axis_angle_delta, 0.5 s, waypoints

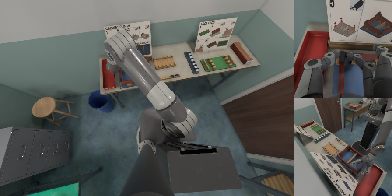R 706 398 120, 73 8 -68, 13 -99 3, 22, tips 0 -25 175, 30 98 175, 0 21 178, -30 97 175. Base. Camera -3 153 903, 37 -2 -93, -6 -100 0

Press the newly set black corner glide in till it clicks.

position: -0.4 2.6 -0.2; rotation: 0.04 1.00 0.00 0.5; gripper: 2.9; thumb: 0.0 -0.3 0.0; index: 0.0 2.6 -1.7; middle: 0.0 0.3 0.0; ring: 0.0 2.7 -1.8
base: 0.0 0.0 0.0
